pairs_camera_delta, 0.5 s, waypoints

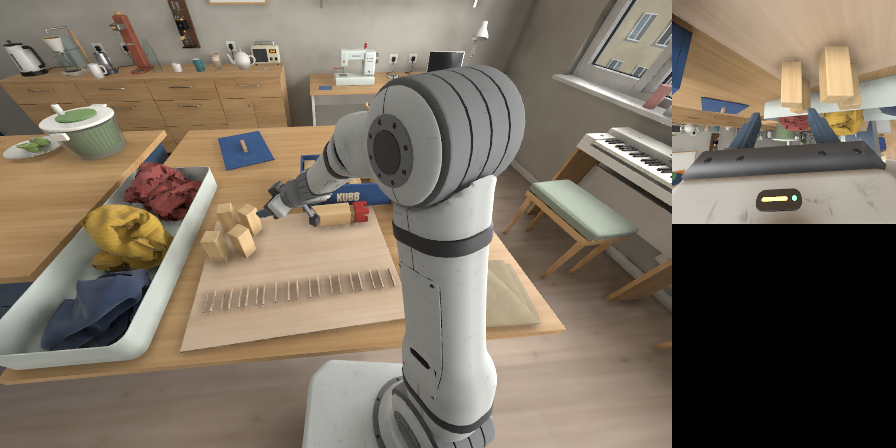R -200 -55 711, -67 14 73, -45 70 -55, 67. Base. Head 3 46. Camera 1465, 0 -70 -72

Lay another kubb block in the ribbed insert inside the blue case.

position x=-18 y=+11 z=+3 rotation rx=-3.5 ry=-0.1 rz=+5.4 | base forward=+0 left=+0 turn_left=+0.0 | head pan=-0.1 tilt=+0.0
